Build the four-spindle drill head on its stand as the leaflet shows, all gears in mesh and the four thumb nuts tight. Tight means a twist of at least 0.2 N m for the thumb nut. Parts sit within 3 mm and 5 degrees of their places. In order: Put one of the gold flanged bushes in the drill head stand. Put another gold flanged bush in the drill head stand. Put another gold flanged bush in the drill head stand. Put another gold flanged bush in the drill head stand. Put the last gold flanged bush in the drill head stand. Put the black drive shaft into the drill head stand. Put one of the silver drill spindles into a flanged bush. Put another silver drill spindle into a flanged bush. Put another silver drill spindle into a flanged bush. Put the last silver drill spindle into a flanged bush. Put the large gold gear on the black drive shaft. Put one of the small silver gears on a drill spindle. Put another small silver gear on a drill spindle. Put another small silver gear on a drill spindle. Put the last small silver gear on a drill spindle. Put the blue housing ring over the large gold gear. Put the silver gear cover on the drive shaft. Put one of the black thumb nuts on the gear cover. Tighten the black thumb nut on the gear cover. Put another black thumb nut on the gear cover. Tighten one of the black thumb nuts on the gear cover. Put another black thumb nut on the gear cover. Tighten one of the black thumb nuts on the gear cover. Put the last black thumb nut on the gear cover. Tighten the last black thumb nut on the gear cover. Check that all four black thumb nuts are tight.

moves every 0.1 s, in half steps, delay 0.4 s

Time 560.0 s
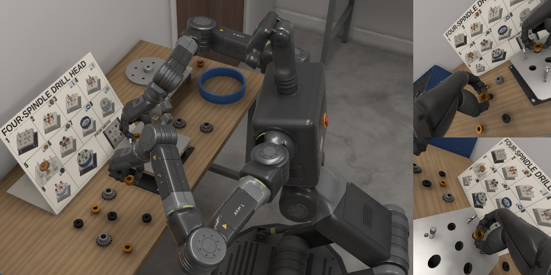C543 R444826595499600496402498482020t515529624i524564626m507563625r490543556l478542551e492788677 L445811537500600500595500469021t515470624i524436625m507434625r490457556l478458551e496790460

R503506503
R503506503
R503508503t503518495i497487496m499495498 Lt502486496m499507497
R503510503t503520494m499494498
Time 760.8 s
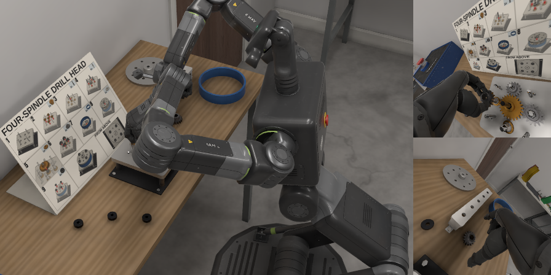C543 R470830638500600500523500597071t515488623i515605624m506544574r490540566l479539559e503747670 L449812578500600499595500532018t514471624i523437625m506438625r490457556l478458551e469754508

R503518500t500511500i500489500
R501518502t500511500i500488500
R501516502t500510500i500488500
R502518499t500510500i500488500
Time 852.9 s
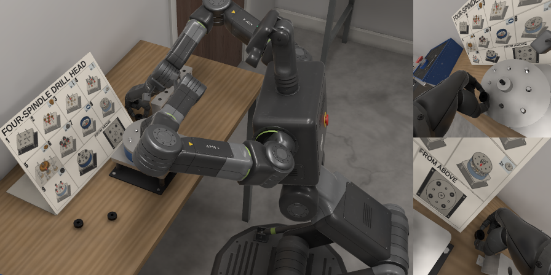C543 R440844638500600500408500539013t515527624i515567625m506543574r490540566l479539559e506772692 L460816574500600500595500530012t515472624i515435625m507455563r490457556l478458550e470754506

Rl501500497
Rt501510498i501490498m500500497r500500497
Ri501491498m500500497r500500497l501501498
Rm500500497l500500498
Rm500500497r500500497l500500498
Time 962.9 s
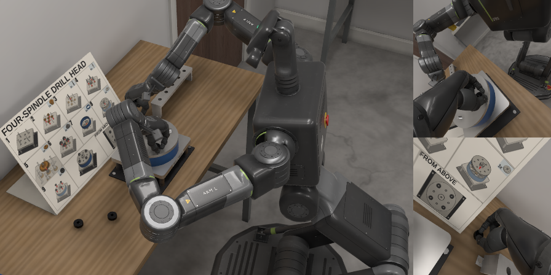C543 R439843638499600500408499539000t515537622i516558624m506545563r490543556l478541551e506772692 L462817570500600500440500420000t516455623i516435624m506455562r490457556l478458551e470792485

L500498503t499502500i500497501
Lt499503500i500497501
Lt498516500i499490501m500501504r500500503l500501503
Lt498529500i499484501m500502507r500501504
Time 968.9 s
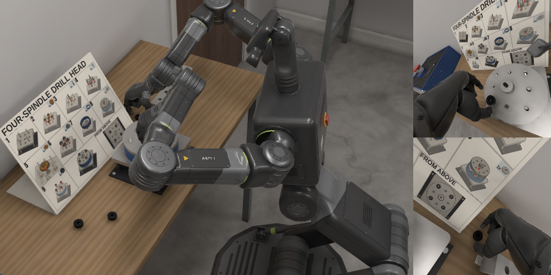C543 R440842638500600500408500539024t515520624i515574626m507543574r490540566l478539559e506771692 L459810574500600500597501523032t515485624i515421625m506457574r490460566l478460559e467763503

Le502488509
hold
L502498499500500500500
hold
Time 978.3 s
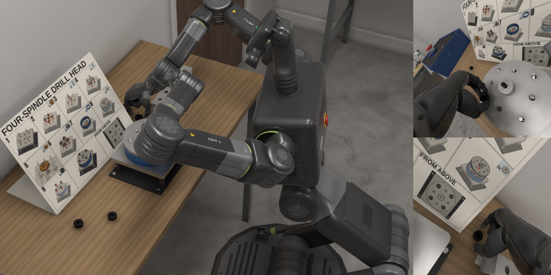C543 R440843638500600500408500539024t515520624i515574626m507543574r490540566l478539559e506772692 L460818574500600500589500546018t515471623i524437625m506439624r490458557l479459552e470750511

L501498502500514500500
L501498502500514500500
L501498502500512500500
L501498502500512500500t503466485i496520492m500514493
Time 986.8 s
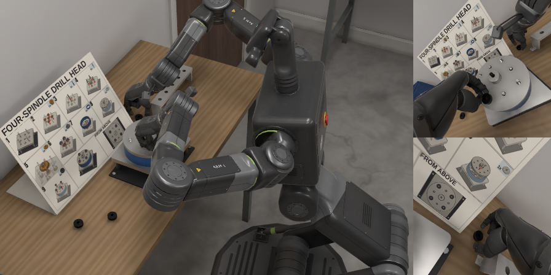C543 R440843638500600500408500539024t515520624i515574626m507543574r490540566l478539559e506771692 L458817574499600500592500460000t504450618i525442627m507444627r490456555l478458550e477761485

L511474504t508511503i499499499m500495499r500501504l501502505
Lt505513503i500490500m500491499r500503507l501501505
L498494501t503511502i500489501r500502507l501501504
Li500494500r500501505l500500502
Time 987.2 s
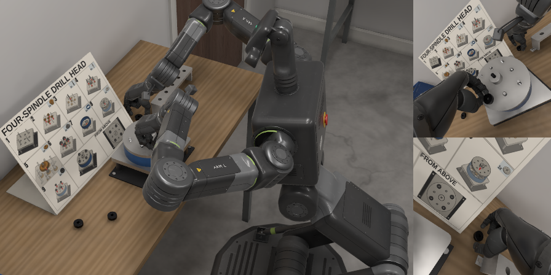C543 R440843638500600500408500539024t515520624i515574626m507543574r490540566l478539559e506771692 L458814574500600500592500460000t507456621i524444626m507445626r490457556l478458551e477760484

Lr500500502l500500502
Re498508504 Lt500501500r500500502l500500502e499510498
R503502500
R503508503 Ll500500501
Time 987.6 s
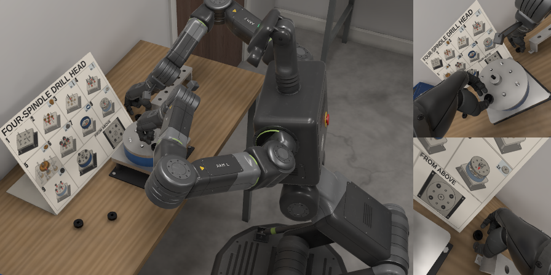C543 R440843638500600500408500539024t515520624i515574626m507543574r490540566l478539559e506771692 L459812574500600499592500460018t515469624i524437626m507437625r490460564l479460556e478759485

R500504503 Ll500501501
R503510500
R502508499
R502502499 Ll501500501
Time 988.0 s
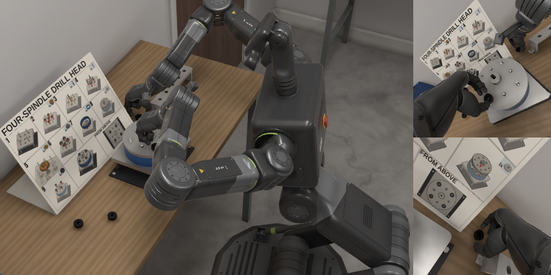C543 R440844638500600500408500539024t515520624i515574626m507543574r490540566l478539559e506773693 L459812574500600499592500460020t515471624i524436626m507436625r490460566l478460558e478761485

hold
Rt500503500i500497500
Rt500506500i500494500
hold
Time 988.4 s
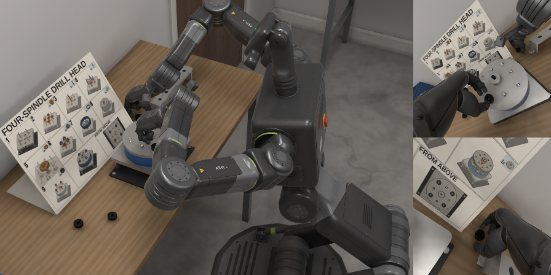C543 R440845638500600500408500539024t515520624i515574626m507543574r490540566l478539559e506774693 L459812574500600499592500460020t515471624i524436626m507436625r490460566l478461559e478760485

Rt500505500i500494500
Rt500504500i500494500
Rt500504500i500494500
Rt500501500
Rt501504499i501495498
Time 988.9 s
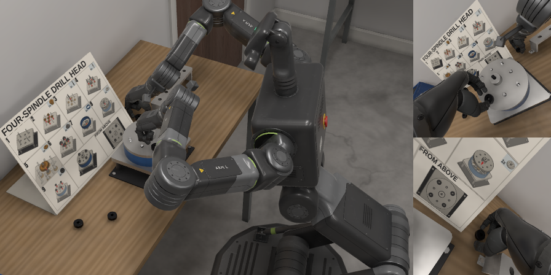C543 R440845638500600500408500539017t515524624i515570626m507543574r490540566l478539559e506774693 L459812574500600499592500460020t515471624i524436626m507436625r490460566l479461560e478760485

Rt501508498i502491497m500500497r500500497l501500498
Rt501511497i502490497
Rm500500497r500500497l501500497
Rm500500497r500500497
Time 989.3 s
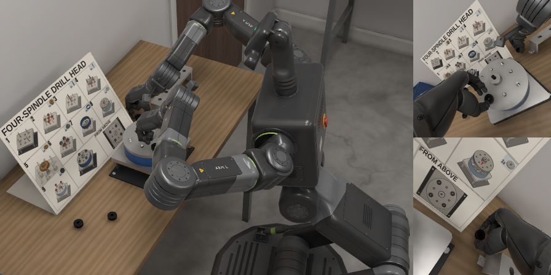C543 R440845638500600500408500539012t515527625i515565626m507543574r490540566l478539559e506774693 L459812574500600499592500460020t515471624i524436626m507436625r490460566l479461560e478760485

Rm500500497l500500498
Ri501490497m500500497r500500497l500500498
hold
Rm500500497r500501497l500501498
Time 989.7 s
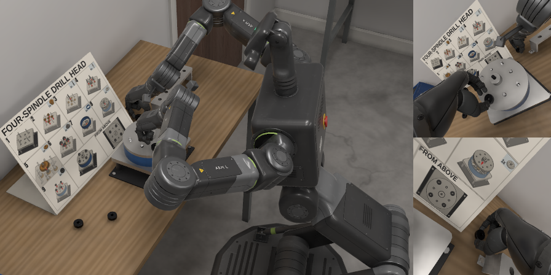C543 R440845638500600500408500539011t515528624i516564625m507543571r490540563l479539557e506774693 L459812574500600499592500460020t515471624i524436626m507436625r490460566l479461560e478760485

hold
hold
Rm500501498r500501498l500501498
hold
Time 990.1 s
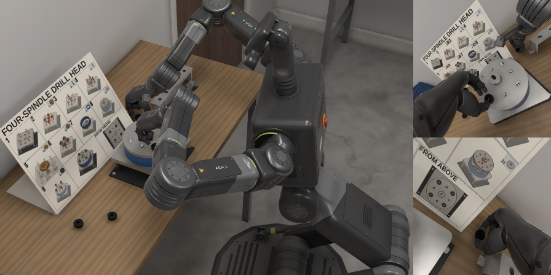C543 R440845638500600500408500539011t515528624i515564625m507543567r490540559l479540554e506774693 L459812574500600499592500460020t515471624i524436626m507436625r490460566l479461560e478760485

Lt500501500i500499500m500498500
Rm500501498r499501499l500501499 L500496494
L498494489i500499500
L494490478t500503500i500496500m500497500
L491488471t500501500i500498500m500499500
R503490500 L486488465500506500500t500504500i500496500m500497500
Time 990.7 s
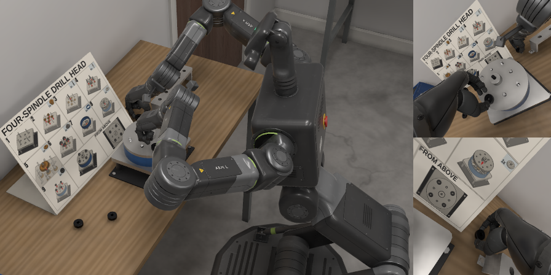C543 R440845638500600500408500539011t515528624i515564625m507544564r490542556l479541551e506774693 L459812574500600499592500460021t515471624i524436626m507435625r490460566l479461560e478760485

R503480500 L481492463500512500500i500498500
R503464500 L481496463500518500500t500502500
R503450500 L480500464500522500500
R504436499 L477502467501524502500
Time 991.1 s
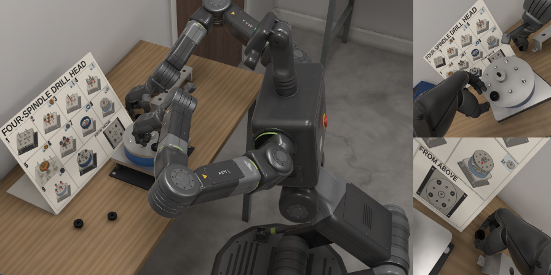C543 R440845638500600500408500539012t515528624i515564625m507545562r489543556l478542551e506774693 L457810569500600499591500460026t515473625i524433626m507433625r490460566l479461560e480762480

R507426499 L478502469501524502500
R510422496 L479502470500524500500e526518472
R513424494 L481502469500524500500e524518476
R514432485500494500500 L481502469500522500500
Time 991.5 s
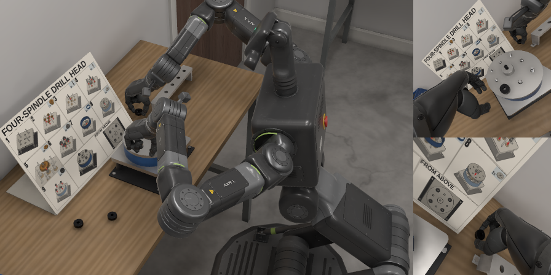C543 R440837638500600500408500539012t515528624i515564625m507545562r489543556l478542551e507771693 L452810562500600500585500447030t515476624i524431626m507431625r490460566l479461560e486768472

R515442474500484500500 L481504469500522500500
R517454462500476500500 L481506469500524500500
R516464452500472500500 L481508469500524500500
R515470450500470500500e497482487 L477512467501524502500
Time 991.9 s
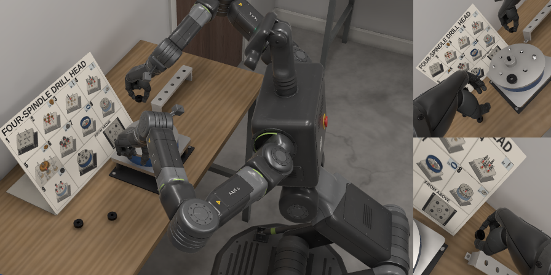C543 R442822637499600500408500538012t515528624i515564625m507545562r489543556l478542551e510763693 L448811555500600500575500433030t515476624i524431626m507431625r490460566l479461560e491773465

R514472449500468500500 L471518464501524502500
R514472449500468500500 L472524461498522501500
R514478449499470498500 L472530461497522500500
R512482450499470498500 L470528462500522500500
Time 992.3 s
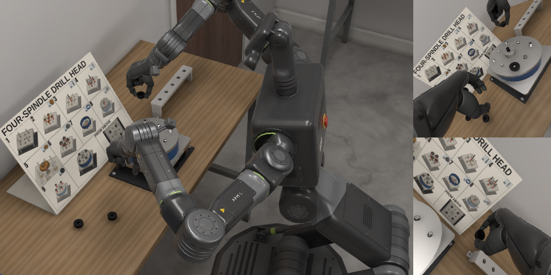C543 R445813628499600500402499522012t515528624i515564625m507545562r489543556l478542551e511759692 L443813548500600500562500422030t515476624i524431626m507431625r490460566l479461560e495778462

R512488450498468501500 L471528464500522500500
R512494450498468501500 L473530465498522501500
R512496450498470501500 L475532468498522501500
R510504457500474500500 L483534478500516500500
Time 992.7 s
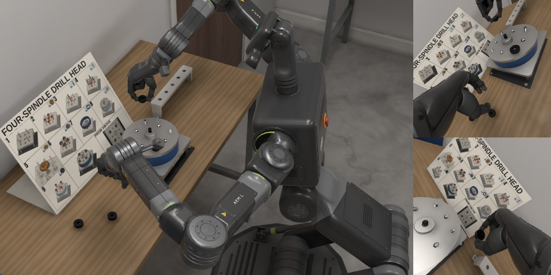C543 R447808617500600500400500499012t515528624i515564625m507545562r489543556l478542551e510757689 L437819540500600500548500413030t515476624i524431626m507431625r490460566l479461560e497781460

R507512468500482500500 L492536488
R506518482500490500500 L497530497
R505520496 L500522500
R504514502 L501510502
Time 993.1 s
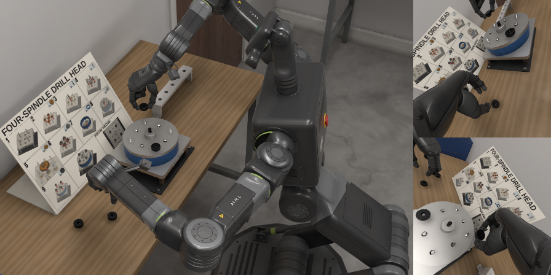C543 R449808607500600500403500477012t515528624i515564625m507545562r489543556l478542551e507757686 L431826533500600500534500406030t515476624i524431626m507431625r490460566l479461560e496784460

R503504503497500500500
L503498500
hold
hold
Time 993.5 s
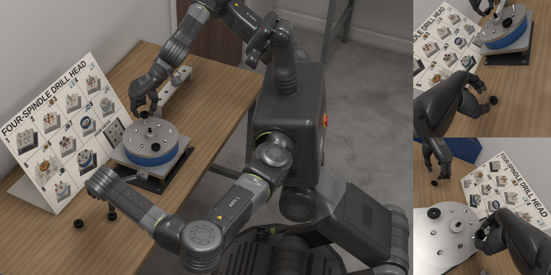C543 R450812603500600500404500471012t515528624i515564625m507545562r489543556l478542551e504759684 L430832532500600500533500406030t515476624i524431626m507431625r490460566l479461560e496786460

hold
hold
hold
R503496503
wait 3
Lt500501500i500499500
Lt500507501i499491502m499507496
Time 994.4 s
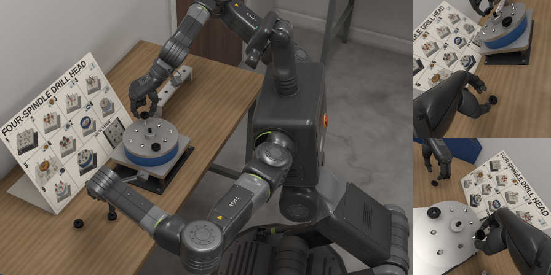C543 R450812604500600499404500471012t515528624i515564625m507545562r489543556l478542551e504760685 L430832532500600500533500406030t515476624i524431626m507431625r490460566l479461560e496786460

Lt500519502i497479502m498521481
Lt500529500i496470499m499523465
Lt500529497i493474496m501516461
Li494484496m501505470
Lm501501485
Lm500500493
hold
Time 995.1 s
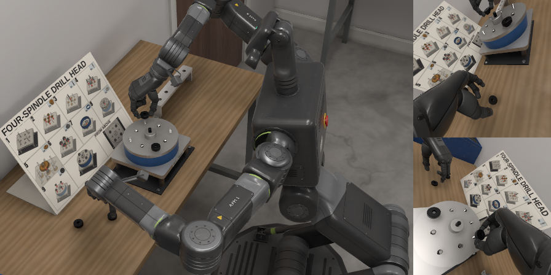C543 R450812604500600499404500471012t515528624i515564625m507545562r489543556l478542551e505760685 L430832532500600500533500406048t515493626i521410628m505451605r490460566l479461560e496786460

hold
hold
hold
hold
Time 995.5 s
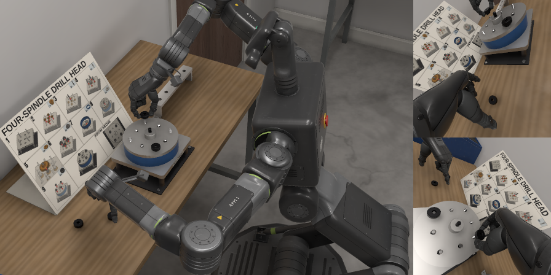C543 R450812604500600499404500471012t515528624i515564625m507545562r489543556l478542551e505760685 L430832532500600500533500406072t515512623i515394624m506456575r490460566l479461560e496786460

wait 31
R503500500
R502502499
R502504499
R503502500
R504504502
R503506503
hold
R501502502
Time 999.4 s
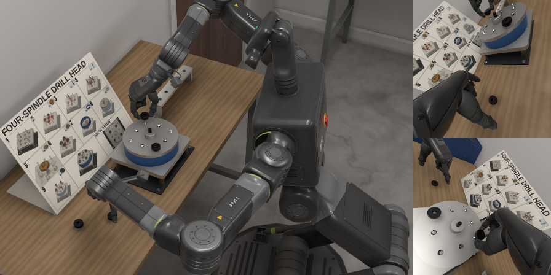C543 R450813603500600499404500471012t515528624i515564625m507545562r489543556l478542551e504760685 L430832532500600500533500406072t515512623i515394624m506456574r490460566l479461560e496786460

hold
R503502500
R504502502
R504502502
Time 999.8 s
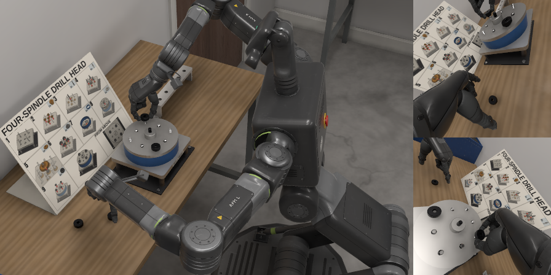C543 R450814603500600499404500471012t515528624i515564625m507545562r489543556l478542551e504761685 L430832532500600500533500406072t515512623i515394624m506456574r490460566l479461560e496786460

hold
R501502502e500494494
Re499494496 Le499498498
R503502500
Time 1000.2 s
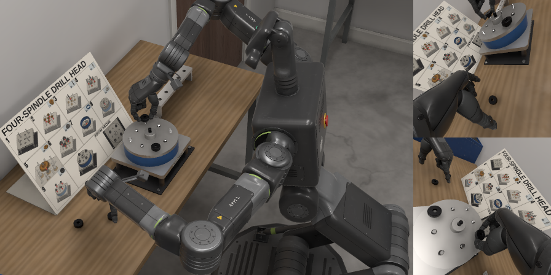C543 R450815603500600499404500470012t515528624i515564625m507545562r489543556l478542551e504761685 L430832532500600500533500406072t515512623i515394624m506456574r490460566l479461560e496786460

hold
R504498502500500500500 L506502500
hold
hold
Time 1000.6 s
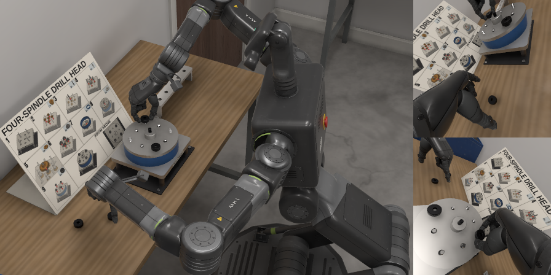C543 R450816603500600500404500471012t515528624i515564625m507545562r489543556l478542551e504761684 L430833532501600500533500406072t515512623i515394624m506456574r490460566l479461560e496787460

hold
hold
hold
hold
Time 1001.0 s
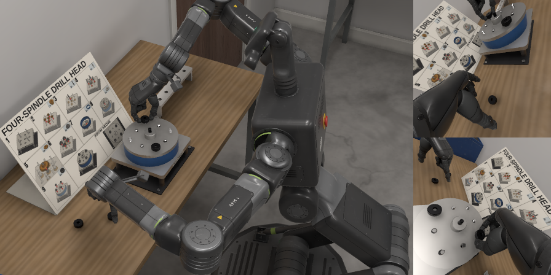C543 R450816603500600500404500471012t515528624i515565625m507545562r489543556l478542551e504761684 L430833532500600500533500406072t515512623i515394624m506456574r490460566l479461560e496786460

R503496500
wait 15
Rt501504499i501496499m500500501r500500501l500500501
Rt500496500i500504500m500500502r500499502
Rt498495500i502505500m500500503r500499503l500499502
Rt493497500i507502500l501499502
Rt487502500i512498500m500500502r500500502
Rt485507500i514493500m500499502l501500501
Rt490509500i509492500r500500501l500500501
Rt498509500i502492499m500500502r500500501l500500501
Rt506510499i496491498r500500501l500500501
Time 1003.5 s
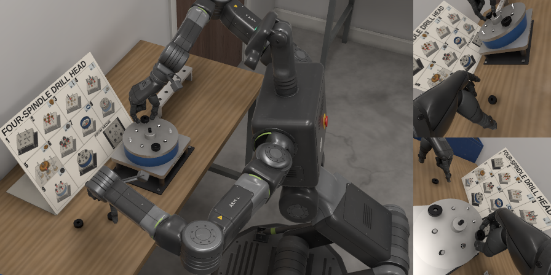C543 R450816603500600500404500470018t512524624i518569625m507545565r490542559l478541553e504761684 L430832531500600500533500406072t515512623i515394624m506456574r490460566l479461560e496786460

Rt509510499i494490497r500500501
Rt509506500i495493499
Rt509505500i496494498
Rt510505499i495495498m500500501r500500501l500500501
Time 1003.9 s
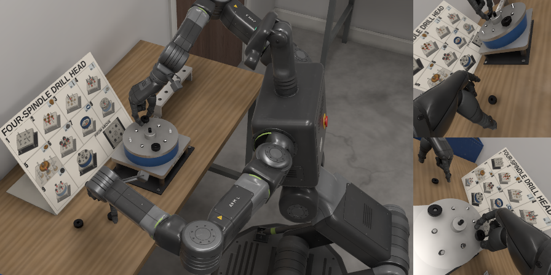C543 R450816603500600500404500470005t498532624i531560625m507544567r490542560l478541554e504761684 L430833532500600500533500406072t515512623i515394624m506456574r490460566l479461560e496786460

Rt510506498i494495497
Rt511506498i494495497
Rt511507498i494494497
Rt511508498i494493498
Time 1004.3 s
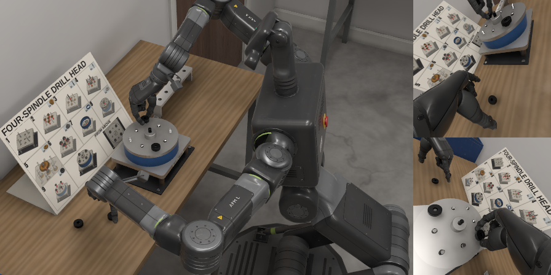C543 R450816603500600500404500471003t501533624i528558625m507545568r490542561l478541555e504761684 L430833532500600500533500406072t515512623i515394624m506456574r490460566l479461560e496786460

R503498500t510509498i495492498
Rt509510497i497491497
Rt503499500i497501500
Rt502496500i499504500
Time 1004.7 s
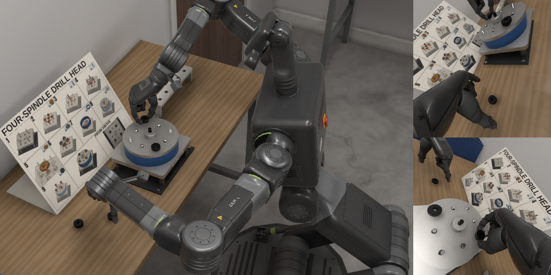C543 R450816603500600500404500470009t507529624i522562625m507545569r490542562l478541556e504761684 L430833532500600500533500406072t515512623i515394624m506456574r490460566l479461560e496786460

Rt501496500i500505500
Rt496498500i504503500
Rt489501500i510499500
Rt485506500i514495500
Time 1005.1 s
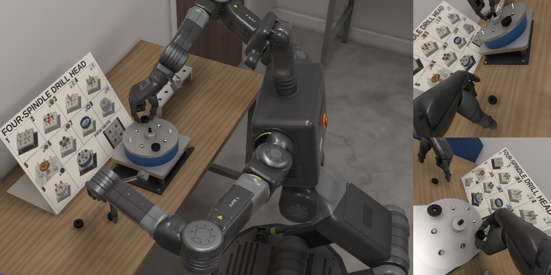C543 R450816603500600500404500471012t514528624i516564625m507545569r490542562l478541556e504761684 L430833532500600500533500406072t515512623i515394624m506456574r490460566l479461560e496786460

Rt487508499i512493499
Rt495509499i505492499
Rt503509499i498491498
Rt508510499i494489498
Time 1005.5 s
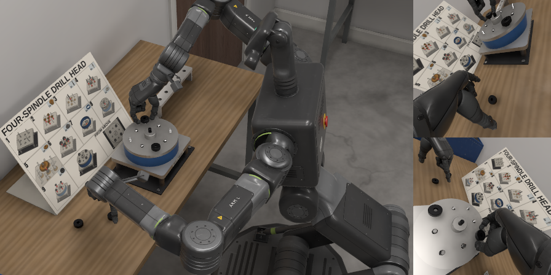C543 R450816603500600500404500470017t510524625i520568626m507545569r490542562l478541556e504761684 L430833531500600500533500406072t515512623i515394624m506456574r490460566l479461560e496786460

Rt510507500i495493498
hold
Rt510506500i496495498
Rt510506499i495495498
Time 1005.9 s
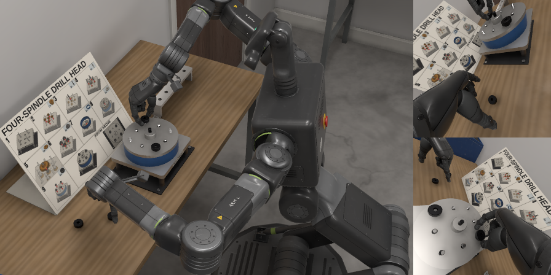C543 R450816603500600500404500471004t499533624i530559625m507545569r490542562l478541556e504761684 L430833532500600500533500406072t515512623i515394624m506456574r490460566l479461560e496786460

Rt511506499i494495498
Rt511507498i493495498
Rt512508497i494494497
Rt511509497i494493497
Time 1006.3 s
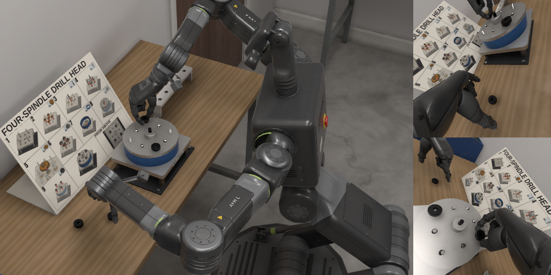C543 R450816603500600500404500471004t501533624i528558625m507545569r490542562l478541556e504761684 L430833532500600500533500406072t515512623i515394624m506456574r490460566l479461560e496786460

Rt510510497
Rt505500500i497501500
Rt502498500i499503500
Rt501496500i499505500
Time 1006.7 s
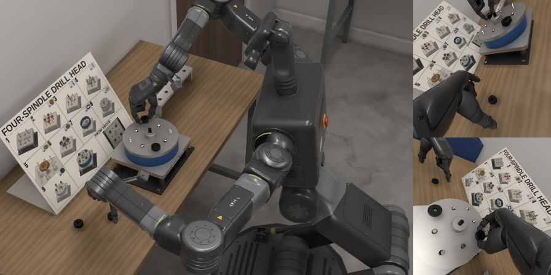C543 R450816603500600500404500470010t508529625i521563626m507545569r490542562l478541556e504761684 L430833532500600500533500406072t515512623i515394624m506456574r490460566l479461560e496786460

Rt498497500i502504500
Rt492499500i508501500
Rt487504500i513496500
Rt486508500i514493500
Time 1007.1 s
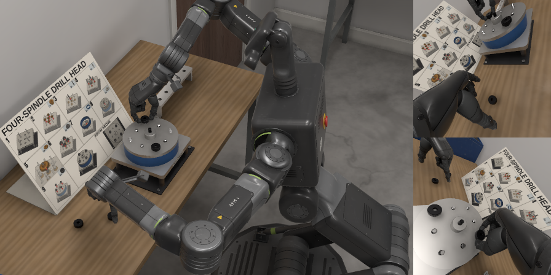C543 R450816603500600500404500470014t514526624i516566625m507545569r490542562l478541556e504761684 L430833532500600500533500406072t515512623i515394624m506456574r490460566l479461560e496786460

Rt491509500i508492500
Rt500509499i501491499
Rt507510499i495490498
Rt509510498i494490497
